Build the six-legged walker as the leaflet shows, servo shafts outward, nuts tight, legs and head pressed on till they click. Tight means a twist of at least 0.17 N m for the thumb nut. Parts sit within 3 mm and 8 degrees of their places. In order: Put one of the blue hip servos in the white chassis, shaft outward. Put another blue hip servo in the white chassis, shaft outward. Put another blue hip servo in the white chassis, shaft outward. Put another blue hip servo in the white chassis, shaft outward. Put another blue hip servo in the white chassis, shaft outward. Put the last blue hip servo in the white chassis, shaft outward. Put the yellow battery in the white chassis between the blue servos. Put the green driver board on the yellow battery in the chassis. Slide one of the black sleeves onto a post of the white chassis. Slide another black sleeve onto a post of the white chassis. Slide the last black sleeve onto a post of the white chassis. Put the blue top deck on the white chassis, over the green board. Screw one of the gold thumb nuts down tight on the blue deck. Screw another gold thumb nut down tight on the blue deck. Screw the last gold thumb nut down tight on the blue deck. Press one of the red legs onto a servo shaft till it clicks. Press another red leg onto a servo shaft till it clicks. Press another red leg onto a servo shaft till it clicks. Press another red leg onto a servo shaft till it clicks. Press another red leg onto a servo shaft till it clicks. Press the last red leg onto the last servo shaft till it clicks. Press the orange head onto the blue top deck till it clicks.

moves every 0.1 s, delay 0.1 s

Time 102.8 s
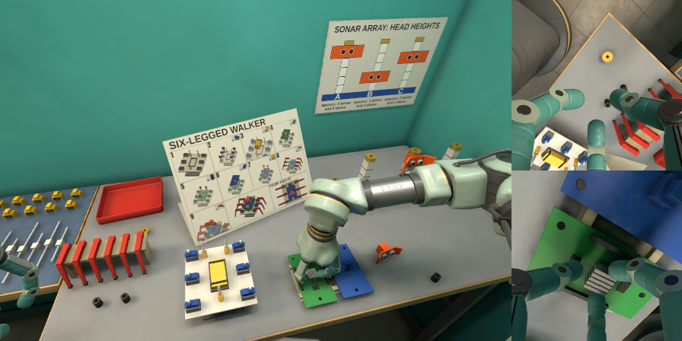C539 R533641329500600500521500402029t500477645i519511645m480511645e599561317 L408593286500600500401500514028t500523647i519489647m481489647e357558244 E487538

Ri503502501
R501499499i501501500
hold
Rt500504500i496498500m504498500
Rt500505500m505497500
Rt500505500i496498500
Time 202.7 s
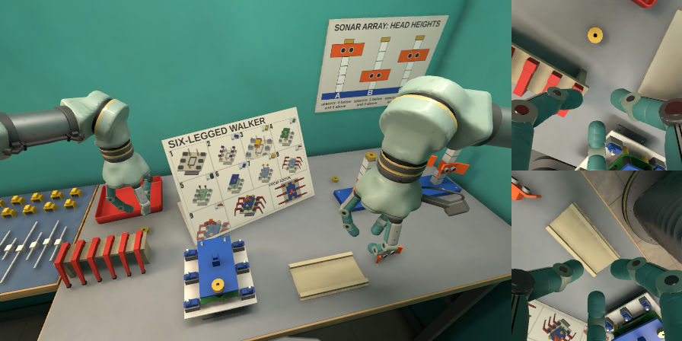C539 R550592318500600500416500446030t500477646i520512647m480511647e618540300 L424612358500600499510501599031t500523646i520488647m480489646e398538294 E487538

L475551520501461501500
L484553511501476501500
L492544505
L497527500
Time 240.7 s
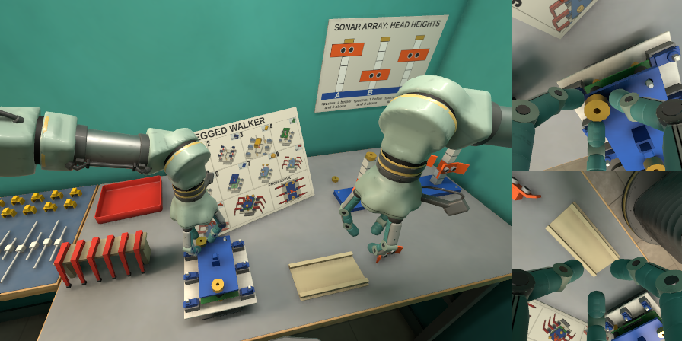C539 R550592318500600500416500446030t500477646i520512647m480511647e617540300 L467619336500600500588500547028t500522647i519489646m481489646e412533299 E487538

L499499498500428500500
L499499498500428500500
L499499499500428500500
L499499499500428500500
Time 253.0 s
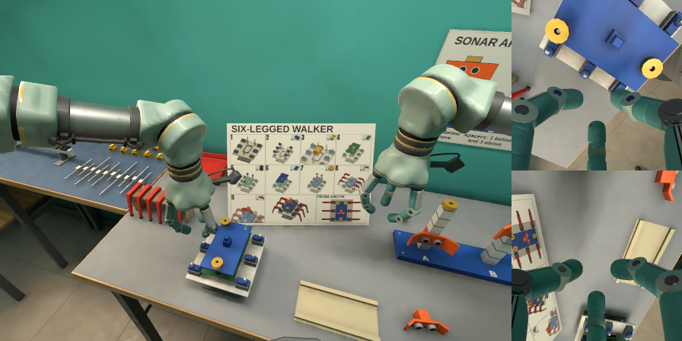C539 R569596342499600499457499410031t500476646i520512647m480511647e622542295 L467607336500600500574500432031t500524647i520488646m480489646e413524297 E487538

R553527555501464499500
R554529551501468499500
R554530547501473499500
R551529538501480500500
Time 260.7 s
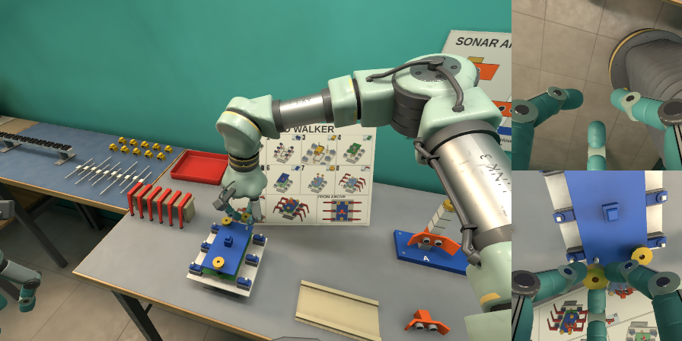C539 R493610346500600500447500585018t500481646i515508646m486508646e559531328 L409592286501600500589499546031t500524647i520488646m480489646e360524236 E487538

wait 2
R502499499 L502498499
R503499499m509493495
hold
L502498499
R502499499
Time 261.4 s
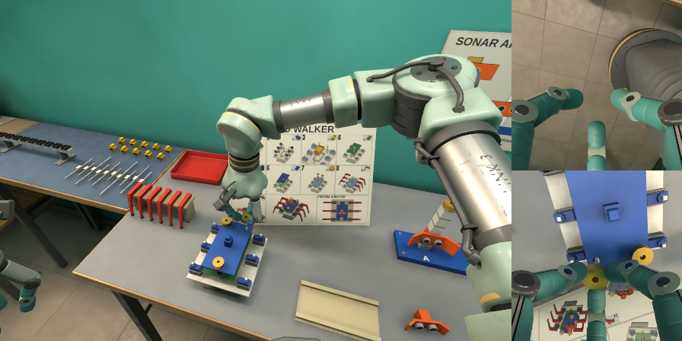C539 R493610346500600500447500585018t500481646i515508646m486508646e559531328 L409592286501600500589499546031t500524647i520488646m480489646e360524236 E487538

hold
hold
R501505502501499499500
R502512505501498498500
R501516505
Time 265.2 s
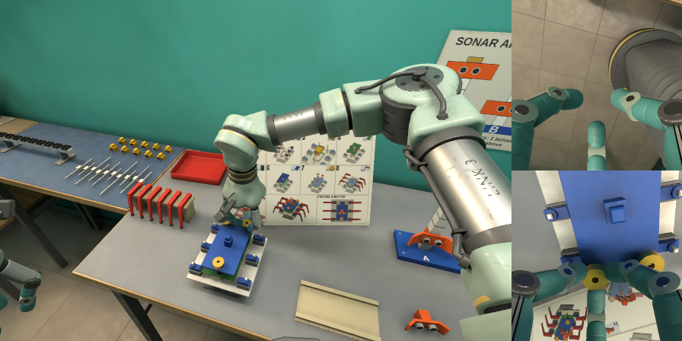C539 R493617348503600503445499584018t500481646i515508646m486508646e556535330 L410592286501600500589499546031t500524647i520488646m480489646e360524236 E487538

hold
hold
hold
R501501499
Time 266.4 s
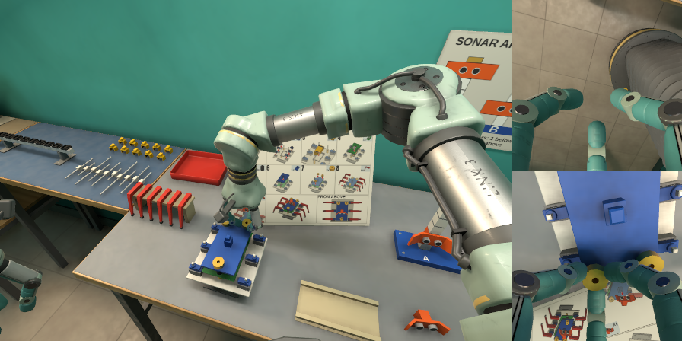C539 R493617348503600504446498584018t500481646i515508646m486508646e556535330 L410592286500600500589500546031t500524647i520488646m480489646e360523236 E487538

hold
R501504499500500500500
hold
hold
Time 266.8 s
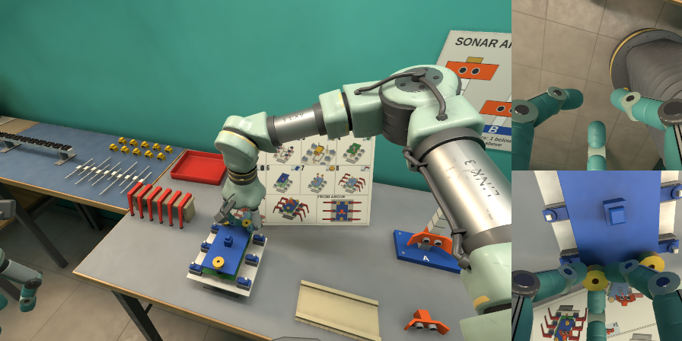C539 R493618348503600504446498584018t500482646i514508646m486508646e556535330 L410592286500600500589500546031t500524647i520488646m480489646e360523237 E487538

R502500499t500511495i492492496m509492495
R502497499
hold
hold
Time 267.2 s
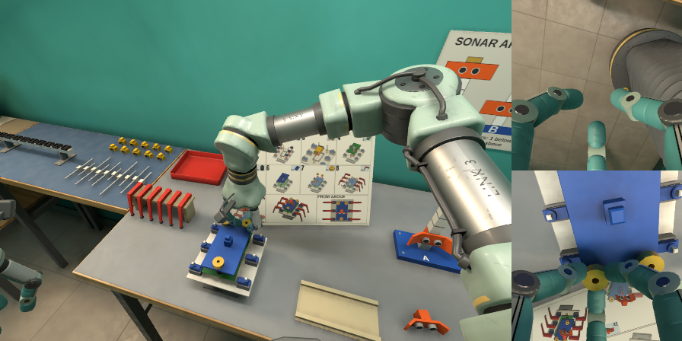C539 R493617348503600504446498584019t500482646i515508646m486508646e556535330 L410592286500600500589500546031t500524647i520488646m480489646e360523236 E487538

hold
R502498498
hold
hold
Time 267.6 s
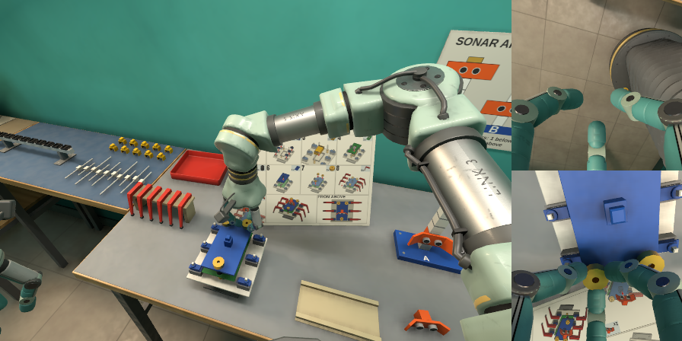C539 R493617347503600504446498584019t500481646i515508647m486508646e557535329 L410592286500600500589500546031t500524647i520488646m480489646e360523236 E487538

R501500499
R501501499
hold
R501502499
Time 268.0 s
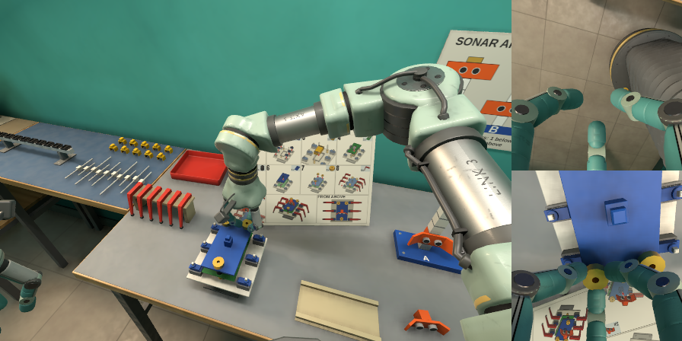C539 R493617347503600504446498584019t500481646i515508647m486508646e557535329 L410592286500600500589500546031t500524647i520488646m480489646e360523236 E487538

hold
hold
hold
hold
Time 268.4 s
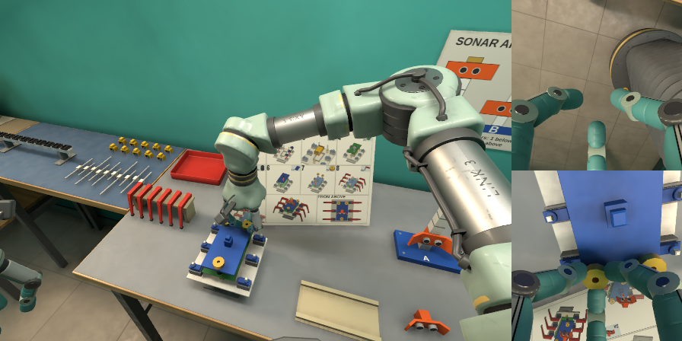C539 R493618347502600504446498584019t500481646i515508647m486508646e557535330 L410592286500600500589500546031t500524647i520488646m480489646e360523236 E487538

R502500499
R502501499
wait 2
R502500499500514500500
R502500499500529500500
R502501499500548500500
R503501499500561500500
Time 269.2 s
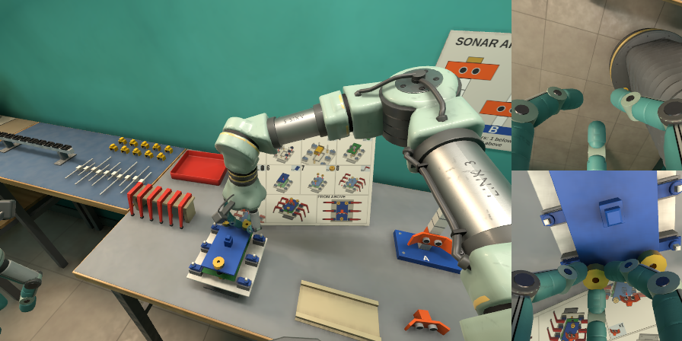C539 R493618347503600503461498592019t500481646i515508646m486508646e557536330 L410592286500600500589500546031t500524647i520488646m480489646e360523236 E487538

R503501498500569500500
R503501498500573500500i490493495m508492496
R502501498500574500500
R502500498500574500500
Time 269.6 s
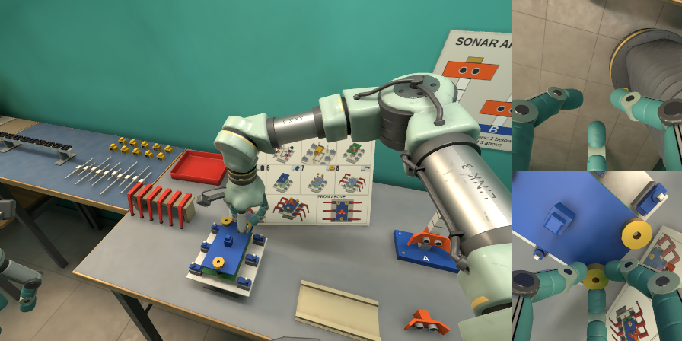C539 R494618347504600501535498594019t500481646i515508646m486508646e557539330 L410592286500600500589500546031t500524647i520488646m480489646e361523236 E487538

R502501497500574500500
R502501497500574500500
R502501497499574500500
R501501497499574500500e507518501
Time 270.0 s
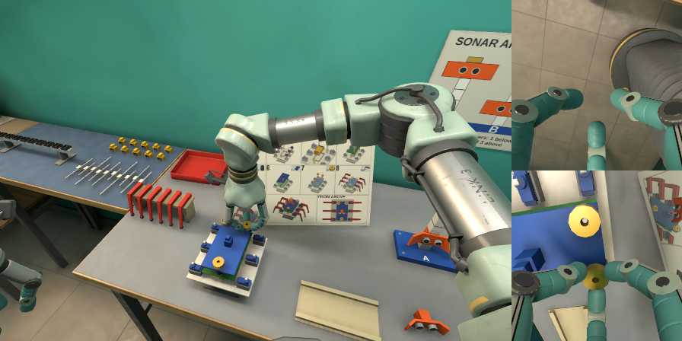C539 R494618347503600498593498537018t500481646i515508646m486508647e558543331 L410592286500600500589500546031t500524647i520488646m480489646e360523236 E487538

R501501497499574500500
R501501497500575500500
R500501497500574500500
R500501497500574500500
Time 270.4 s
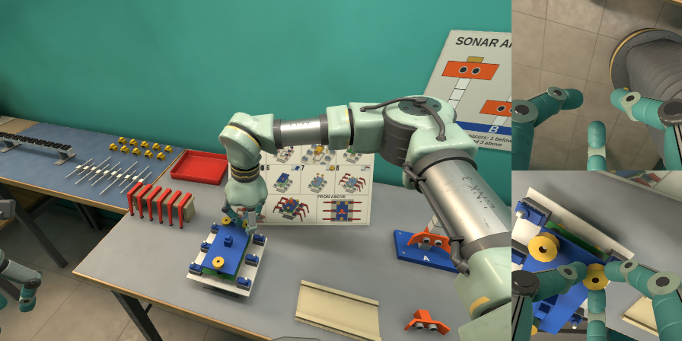C539 R493618347500600496590498457018t500481646i515508646m486508647e561548331 L410592286500600500589500546031t500524647i520488646m480489646e360523236 E487538

R500501498499574500500
R500501498499574500500
R500501498499574500500
R500501499500574500500e504523499
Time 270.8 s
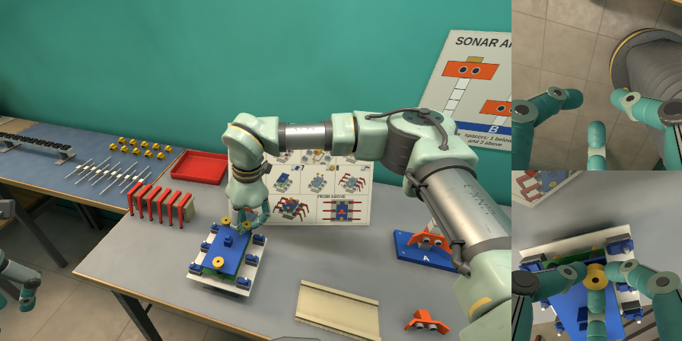C539 R493618346497600497529498404018t500481646i515508646m486508647e563553331 L410592286500600500589500546031t500524647i520488646m480489646e360523236 E487538

R500501499500574500500
R500501499500574500500
R500501500500574500500
R500501500500574500500i490494495m508491495
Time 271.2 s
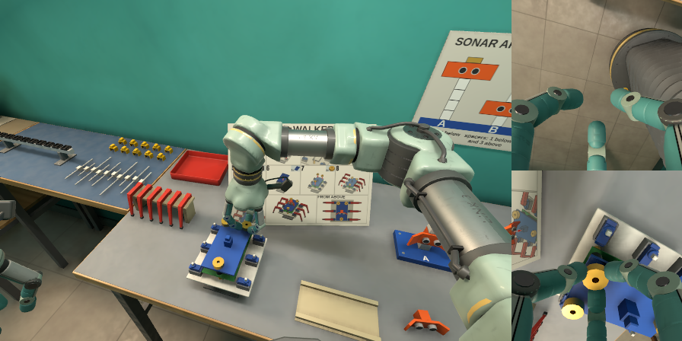C539 R493619347496600500449498414018t500481646i515508646m486508647e564559330 L410592286500600500589500546031t500524647i520488646m480489646e360524236 E487538

R500501500500574500500
R501501500500575500500
R501501500500575500500
R501501500500571500500
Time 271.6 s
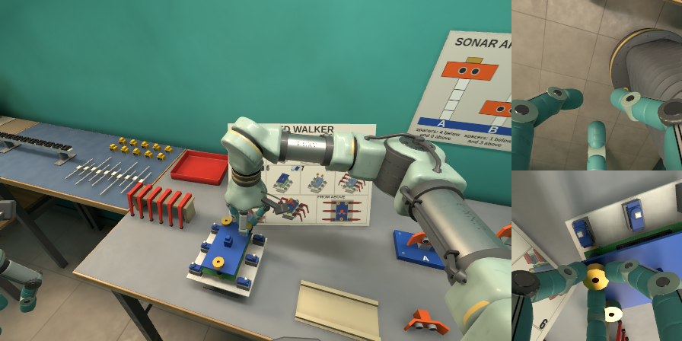C539 R493619347497600503402498480018t500481646i515508646m486508647e563565330 L410592286500600500589500546031t500524647i520488646m480489646e360523237 E487538

R501501500500551500500
hold
R502501500501511500500
hold
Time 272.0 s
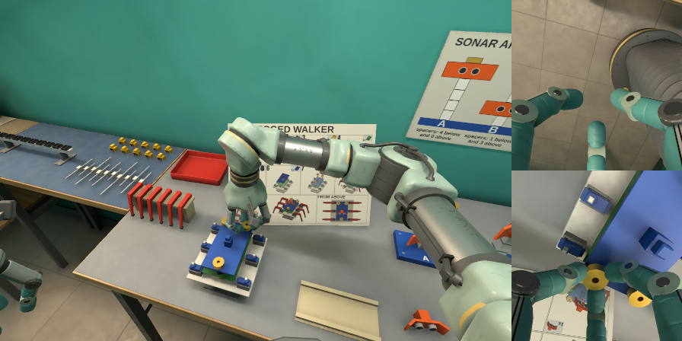C539 R493619347499600504406498533018t500481646i515508646m486508647e562568330 L410592286500600500589500546031t500524647i520488646m480489646e360523237 E487538

hold
R501501499500500500500
R501499500
hold
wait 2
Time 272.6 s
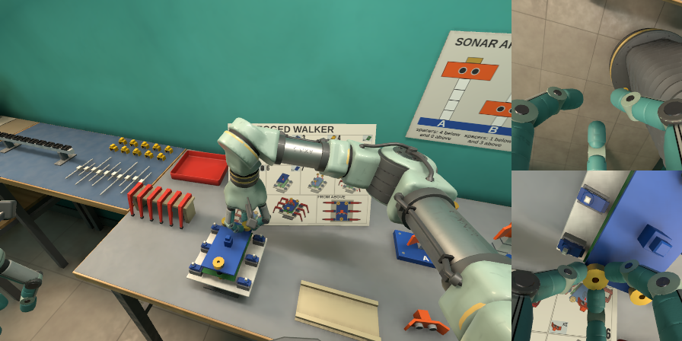C539 R493618347500600505406498535020t500480647i516508647m485508647e562568330 L410592286500600500589500546031t500524647i520488646m480489646e360523237 E487538

Rt500507497i494496497m505495497
Rt500501500i499499500m501499500
Rt500499500i501501500m499501500
Rt500498500i502501500m498501500
Rt500498500i502501500m497501500
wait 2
Rt500501500
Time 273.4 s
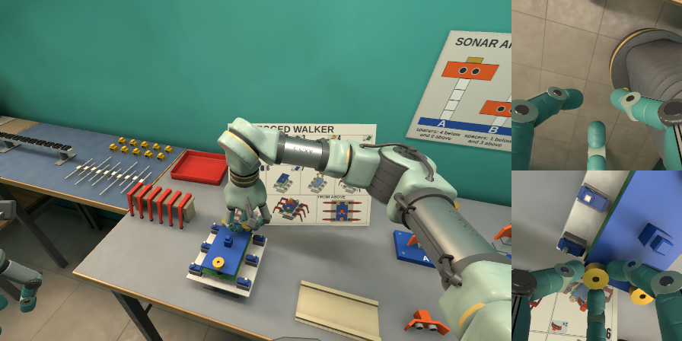C539 R493619347500600505406498535025t500478647i518510647m483509647e561568330 L410592286500600500589500546031t500524647i520488646m480489646e360523236 E487538

R501499498500495500500i501501500m498502500
R502499498499483500500t500500499
R502499498498466500500t500499500
R502499498498449499500i501501500
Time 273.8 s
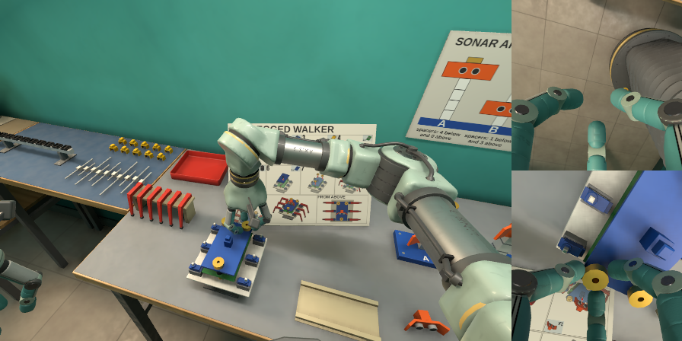C539 R493619347499600504402499520027t500478646i519510647m481511647e562567330 L410592286500600500589500546031t500524647i520488646m480489646e360523236 E487538

R502498499498436499500
R501497499498430498500
R501497499498427498500
R501498499499427499500
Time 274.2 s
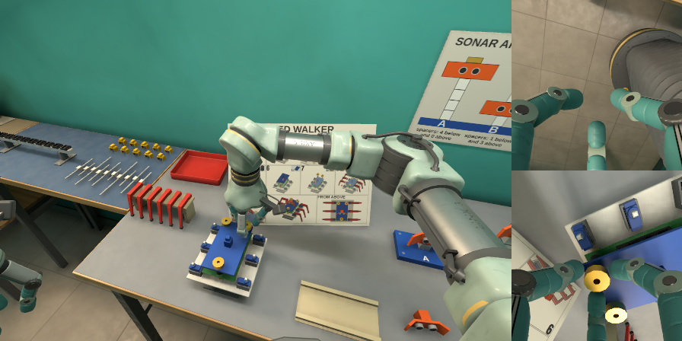C539 R493619347500600501415500448028t500478647i519511647m481511647e562560331 L410592286500600500589500546031t500524647i520488646m480489646e360523236 E487538

R501499499499426500500
R502499499500426500500
R502499499500426500500
R501498499500427500500
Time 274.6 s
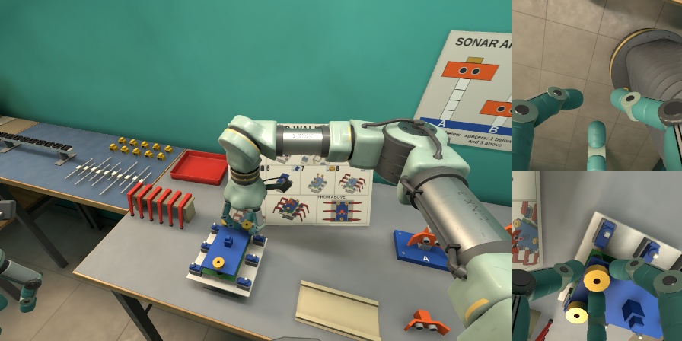C539 R493619347500600500481500402028t500478647i519511647m481511647e562554331 L410592286500600500589500546031t500524647i520488646m480489646e360523236 E487538

R501498499500427500500
R501498499500427500500
R501499499500426501500
R501499499500426501500
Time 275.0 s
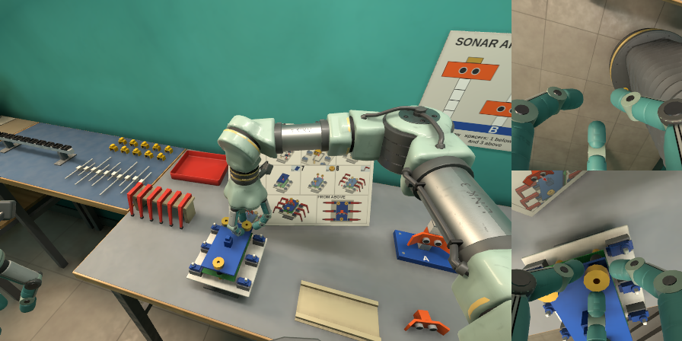C539 R493618347500600500560500420028t500478647i519511647m481511647e561549331 L410592286500600500589500546031t500524647i520488646m480489646e360523236 E487538

R502499499500426500500
R502498499500427500500
R501498499500427500500
R501499499500427500500
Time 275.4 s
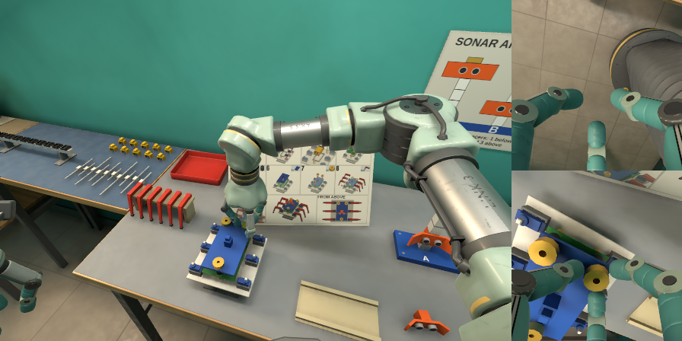C539 R493618347500600500600500490028t500478647i519511647m481511647e560544331 L410592286500600500589500546031t500524647i520488646m480489646e360523236 E487538

R501499499500426500500
R501499499500426500500
R501498499500426500500
R501499499500426500500
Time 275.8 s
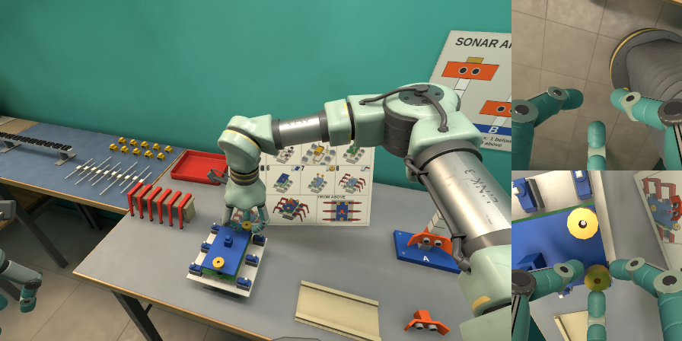C539 R493619347501600500574499567028t500478647i519511647m481511647e559540330 L410592286500600500589500546031t500524647i520488646m480489646e360523236 E487538

R501498499500427500500
R501499499499427500500
R502499499499427500500
R502500500500426500500
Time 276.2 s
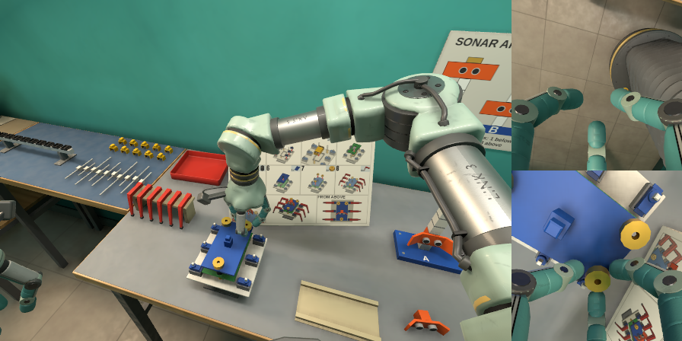C539 R493619347501600500500500600028t500478647i519511647m481511647e558537330 L410592286500600500589500546031t500524647i520488646m480489646e360523236 E487538

R501500499500435501500
R501500499500456500500
R501499499500478500500
hold
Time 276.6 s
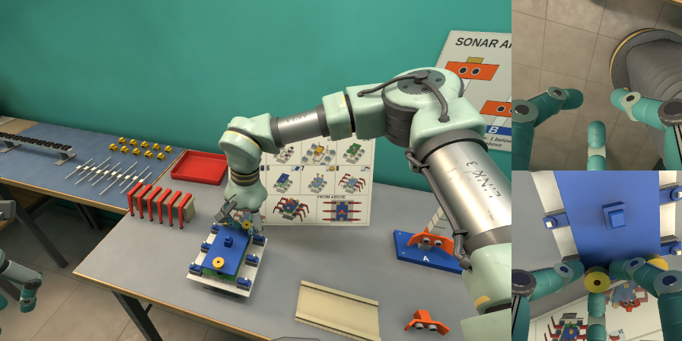C539 R493619347500600500445500583028t500478647i519511647m481511647e557536330 L410592286500600500589500546031t500524647i520488646m480489646e360523236 E487538

hold
hold
Rt500502500i497498500m503498500
Rt500505500i495497500m505497500
Rm505497500
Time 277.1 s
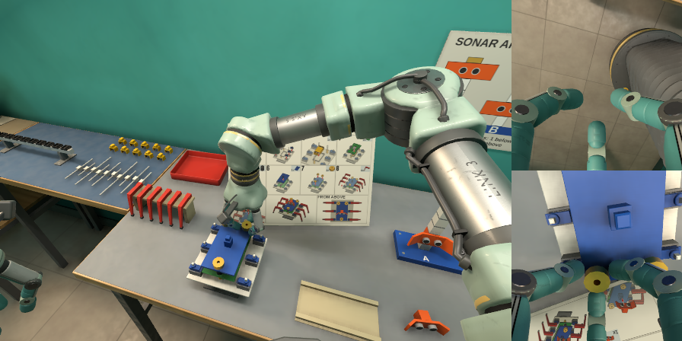C539 R493619347500600500444500583024t500480647i517510647m483510647e557536330 L410592286500600500589500546031t500524647i520488646m480489646e360523236 E487538

Rt500505500m505497499
Rt500501500i497499499m503499499
Rt500504498i492496496m507496496
Rt500508496i488493494m512493494
Rt500510495i486492492m514492492
R501498499500501500500
R501498499500511500500
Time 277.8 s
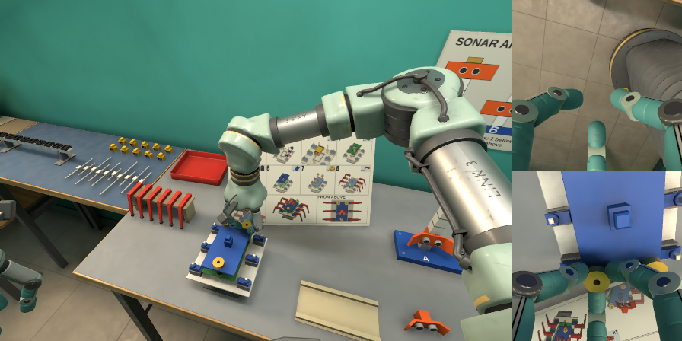C539 R493619347500600500444500583019t500483646i516509647m485509647e558536330 L410592286500600500589500546031t500524647i520488646m480489646e360523236 E487538

R501498499500525500500
R501498499500543500500m513492493
R501498499500558501500
R501498499500568501500e503512502
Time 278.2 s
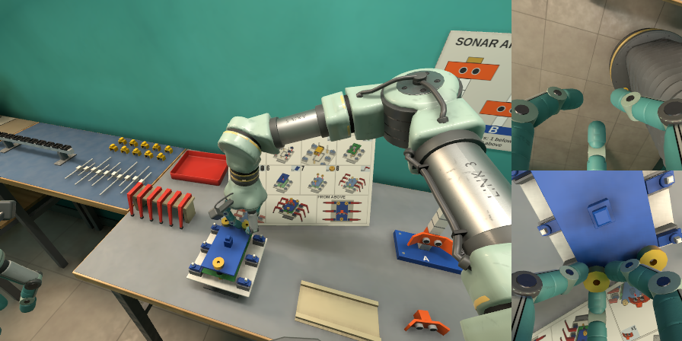C539 R493619347500600500480500598019t500483646i516508647m485509647e558537330 L410592286500600500589500546031t500524647i520488646m480489646e360523236 E487538

R501498499500573500500
R501498499500574500500
R501498499500574500500
R501498498501574500500
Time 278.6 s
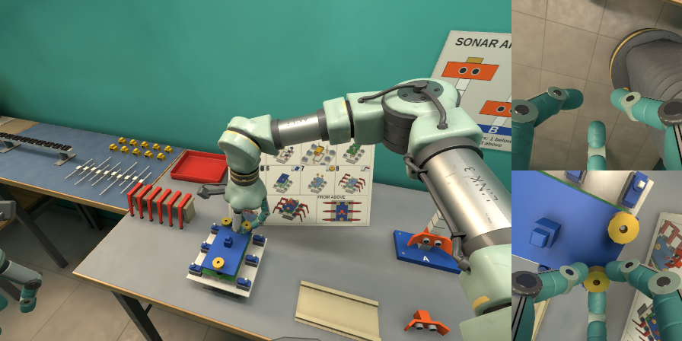C539 R493619347500600500558500581019t500483646i516508647m485509647e559540330 L410592286500600500589500546031t500524647i520488646m480489646e360524236 E487538

R501498499501574500500
R501498499500574500500
R501498499500574500500i486494493m512491493
R501498499500574500500
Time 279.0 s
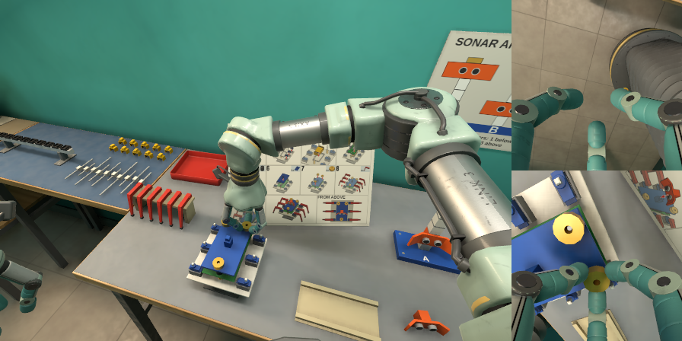C539 R493619347500600500599500511019t500483646i516508647m485509647e560544330 L410592285500600500589500546031t500524647i520488646m480489646e360524236 E487538

R501498499500574500500
R501498499500574500500
R501498499500574500500e501517501
R501498499500574500500
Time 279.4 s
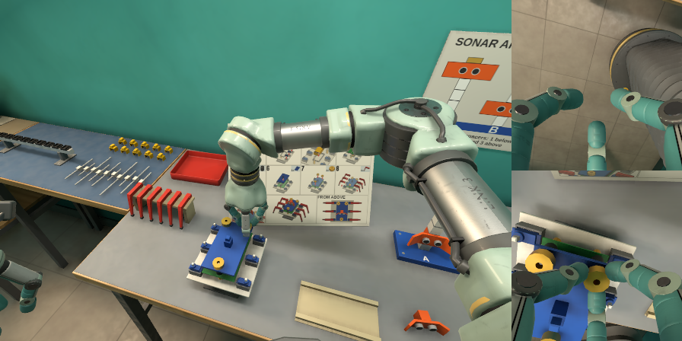C539 R493619347500600499575500434019t500483646i516509647m485509647e561548331 L410592286500600500589500546031t500524647i520488646m480489646e360524236 E487538

R501498499501574500500
R501498499501574500500
R501498499500574500500
R501498499500575500500
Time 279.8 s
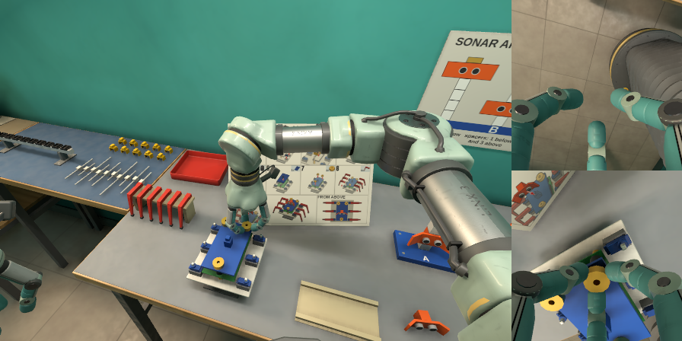C539 R493619347500600500501500400019t500483646i516509647m485509647e562553331 L410592286500600500589500546031t500524647i520488646m480489646e360523236 E487538

R501498499500575500500
R501498499500574500500
R501498499500574500500
R501498499500574500500
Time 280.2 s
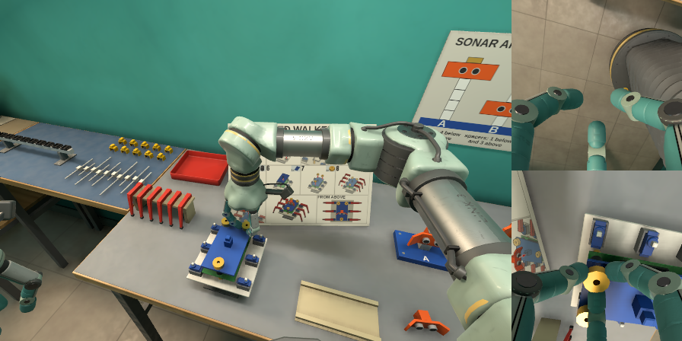C539 R493619347500600500426500433019t500483646i515509647m485509647e562559331 L410592286500600500589500546031t500524647i520488646m480489646e360523236 E487538

R501498499500574500500
R501498499500574500500
R501498499500572500500
R501498499500555500500
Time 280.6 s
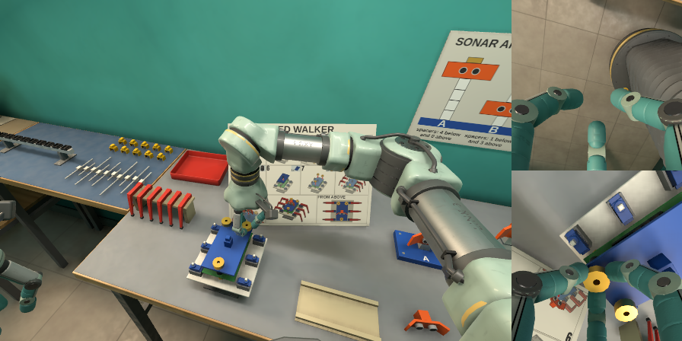C539 R493619347500600500400500510019t500483646i515509647m485509647e562564330 L410592286500600500589500546031t500524647i520488646m480489646e360523236 E487538

R501498499500533500500
hold
hold
hold
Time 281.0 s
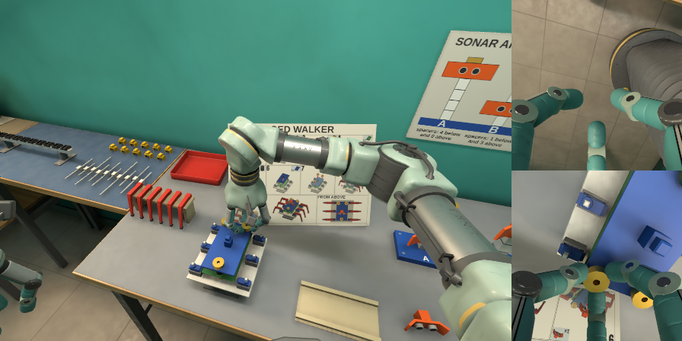C539 R493619347500600500407500538019t500483646i515509647m485509647e561567330 L410592286500600500589500546031t500524647i520488646m480489646e360523236 E487538

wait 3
Rt500506497i490496496m509493496
R501497499m508494496
hold
Rm509494495
hold
hold
Rt500504498i494498497m505496497
Rt500501500i499500500m501499500
Rt500499500i501501500m499501500
Rt500498500i502501500m498501500
Rt500497500i503502500m497502500
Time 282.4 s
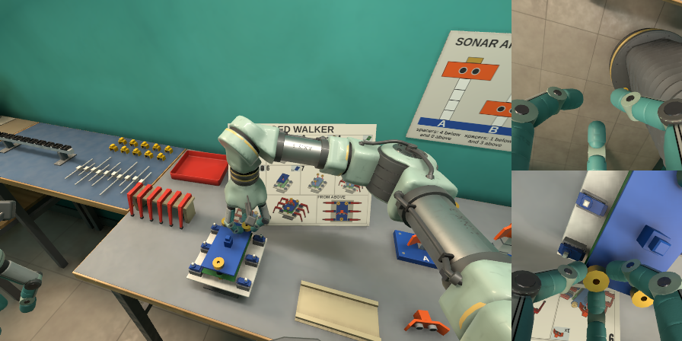C539 R493619347500600500407500537023t500480647i517510647m483509647e561566330 L410592286500600500589500546031t500524647i520488646m480489646e360523236 E487538

hold
Rt500499500i502501500m498501500
hold
R502499499500495500500t500499500i500500499
R502499499500482500500m500500499
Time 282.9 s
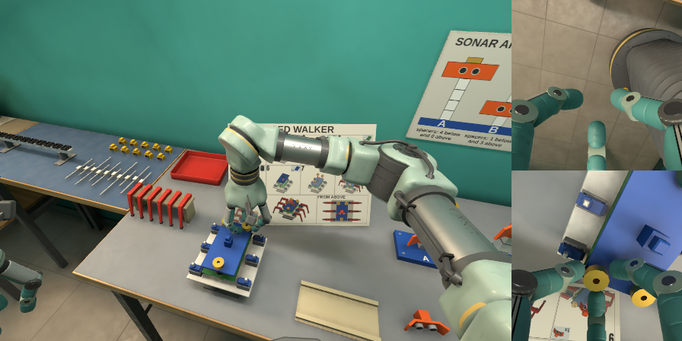C539 R493619347500600500407500537028t500479647i519511647m481511647e561566330 L410592286500600500589500546031t500524647i520488646m480489646e360524236 E487538

R502498499500466500500
R501498499500448500500
R501498499500436500500
R501498499500430500500e500487501
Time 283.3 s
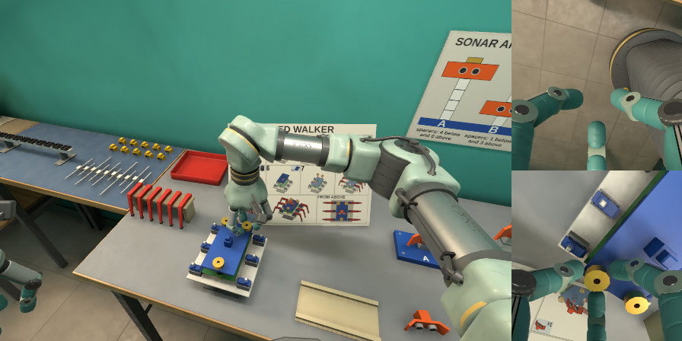C539 R493619347500600500400500498028t500478647i519511646m481511646e562562330 L410592286500600500589500546031t500524647i520488646m480489646e360523236 E487538

R501498499500427500500
R501499499500427501500
R501499499500426500500
R501499499500426500500
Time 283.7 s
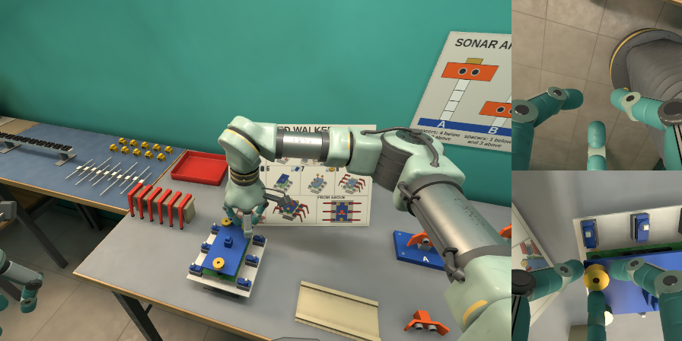C539 R493619347500600500433500426028t500478647i519511646m481511646e562558331 L410593286500600500589500546031t500524647i520488646m480489646e360524236 E487538

R501498499500426500500
R501498499500426500500
R501498499500426500500
R501499499500426500500
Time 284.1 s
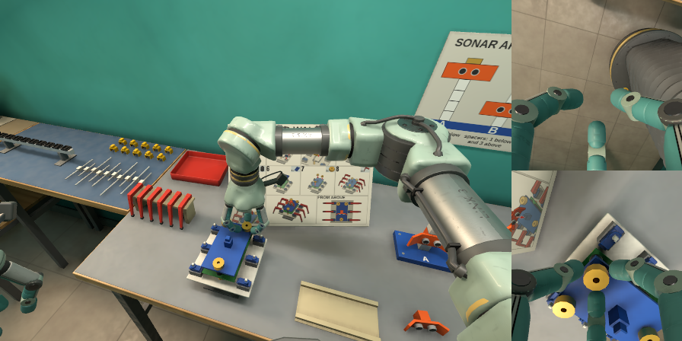C539 R493619347500600500510500401028t500478647i519511646m481511646e561552331 L410593286500600500589500546031t500524647i520488646m480489646e360524236 E487538

R501499499500426500500
R501499499500427500500
R501498500500427500500
R501498499499426500500
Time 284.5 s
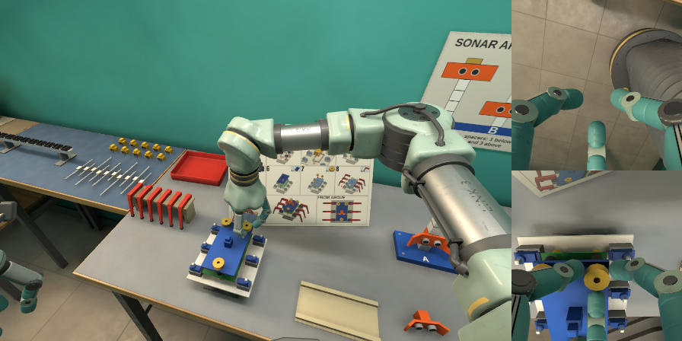C539 R493619347501600500581500441028t500478647i519511646m481511646e560547331 L410593286500600500589500546031t500524647i520488646m480489646e360524236 E487538

R502498499499426500500
R502499499500426500500
R501499499500426501500
R501499499500426501500
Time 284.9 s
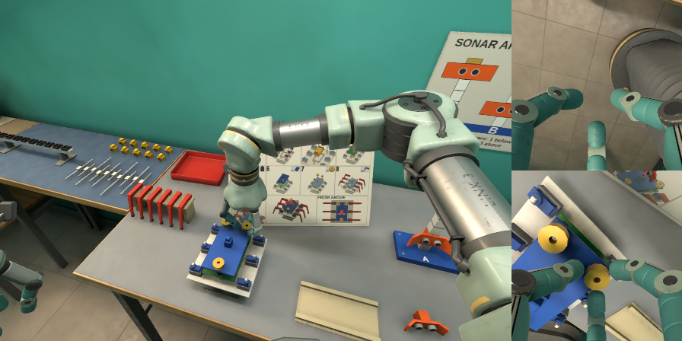C539 R493619347501600500598499520028t500478647i519511646m481511646e560543330 L410593286500600500589500546031t500524647i520488646m480489646e360524236 E487538

R501499499500426500500
R501499500500426500500
R501499499500426500500
R501499500500426500500
